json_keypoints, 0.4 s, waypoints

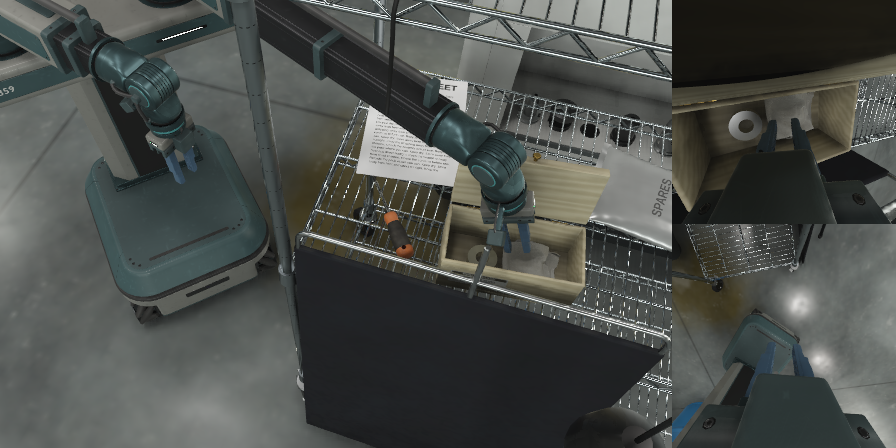R 432 48 856, -1 0 -100, 50 -87 -1, 24. L 863 519 869, 21 27 -94, 59 73 34, 20. Camera 1213 4 1812, -48 22 -85, 44 90 -1
{"right": {"points": [433.0, 47.5, 975.9, 420.8, 67.2, 856.1, 442.8, 28.7, 855.7]}, "left": {"points": [838.5, 486.7, 982.2, 875.3, 534.1, 876.3, 851.5, 504.4, 862.5]}}

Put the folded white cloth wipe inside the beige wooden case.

{"right": {"points": [432.8, 47.6, 975.6, 420.7, 67.3, 855.8, 442.7, 28.8, 855.5]}, "left": {"points": [845.9, 492.6, 983.0, 900.6, 542.0, 881.9, 840.5, 512.8, 859.7]}}
